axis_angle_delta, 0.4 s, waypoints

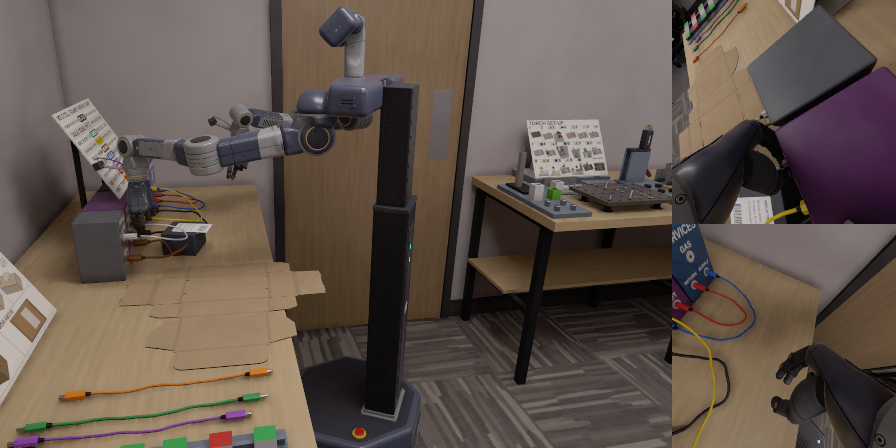R 539 -119 179, 8 39 -92, 32 -88 -34, 24, tips 14 27 125, 24 66 125, 7 66 125, -10 40 66, -21 39 60. L 616 311 123, 22 -36 -91, 55 -72 42, 8, tips 13 -36 124, 24 -60 126, 6 -58 126, -10 -43 56, -22 -42 51. Base. Camera -380 1504 667, 27 -90 -35, -95 -30 2

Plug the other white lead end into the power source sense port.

right position: 0.0 0.0 0.0; rotation: -0.34 0.62 0.71 0.2; gripper: 2.4; thumb: -0.1 -0.1 0.0; index: 0.1 0.0 0.0; middle: 0.0 0.0 0.0; ring: 0.0 0.1 0.0; little: 0.0 0.0 0.0
left position: -0.1 -0.1 0.0; rotation: -0.27 -0.38 -0.88 0.2; gripper: 2.5; thumb: 0.2 1.0 0.1; index: 0.0 -0.6 -0.1; middle: 0.0 -0.8 -0.1; ring: 0.0 0.2 0.8; little: 0.1 0.2 0.5
base: 0.0 0.0 0.0
